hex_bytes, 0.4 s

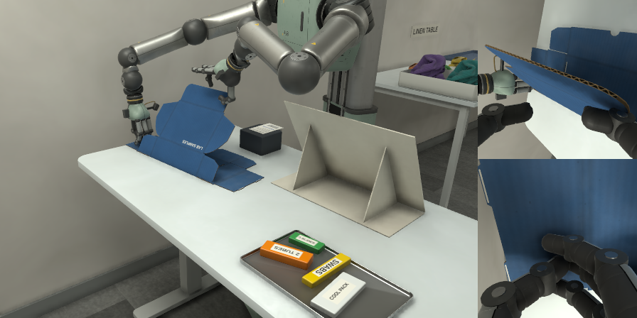R -364 590 1588, 11 99 -9, 73 -14 -67, 0, tips 0 1 141, 23 -4 143, 0 11 148, -23 -4 143. L -75 365 1459, -44 73 52, 59 67 -45, 40, tips 0 30 128, 23 -99 132, 0 -28 130, -23 -101 131. Base. Camera 1361, 1 38 92, 100 -2 0

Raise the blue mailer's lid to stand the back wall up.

8037FD801800800800FF48008008008007EE8008008008008007FD7F3A029159C97518EB734AD580080380E800800800800800800800800800800800800
